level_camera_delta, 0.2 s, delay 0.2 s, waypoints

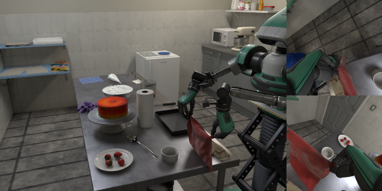R 232 557 1207, 9 98 -15, -85 0 -52, 0, tips 15 39 125, 20 52 126, 4 51 127, -13 47 122, -28 49 109. L 313 559 1009, -26 82 51, -44 -57 69, 0, tips 16 -42 125, 22 -51 126, 3 -48 125, -13 -47 121, -27 -49 109. Base. Camera 1594, 0 34 94, 100 1 0

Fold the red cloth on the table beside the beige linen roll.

R486515495501501499500t503520493i500487495m501491495r500500500l500500500 L485515495500501501501t501482493i498514494m501505498r500500500l500500500 B500500500
